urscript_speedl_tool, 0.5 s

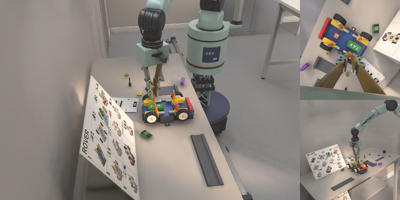R -3 697 1038, 0 100 -1, -88 -1 -48, 14. Base. Camera 798, -2 58 81, 100 3 0

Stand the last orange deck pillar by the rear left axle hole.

speedl(in_tool([0.002, 0.000, 0.011, 0.00, 0.00, 0.00]), a=5)
rq_move(213)
set_base([0.000, 0.000, 0.000])
